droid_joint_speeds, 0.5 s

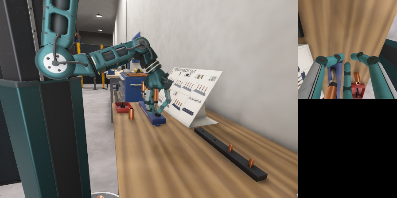R joints -47 -18 130 -22 -78 -146, 271 150 103, -1 0 -100, -98 -21 1, 21, tips 0 -18 153, 17 10 152, -16 9 153. Torso joints 813. Base. Camera 415 -341 283, -32 91 -26, 94 34 4

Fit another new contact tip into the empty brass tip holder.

[0.71, 0.48, -0.50, 0.25, 0.13, -0.39, 0.86, 0.000, 0.000, 0.000, 0.000, 0.000, 0.000, 0.000, 0.000, 0.000, 0.000, 0.000, 0.000, 0.000]
